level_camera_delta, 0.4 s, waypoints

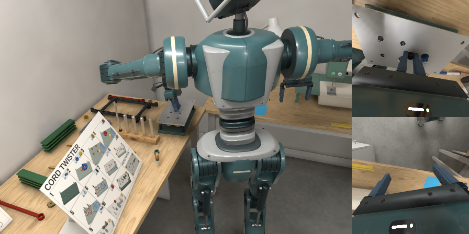R 507 720 1191, 0 100 0, -100 0 -3, 110. L -53 786 1278, 17 98 -5, 27 0 96, 15. Base. Camera 869, -4 55 83, 100 7 0

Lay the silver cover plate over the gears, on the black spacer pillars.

R500500500 L501502499500500500485 B499500500
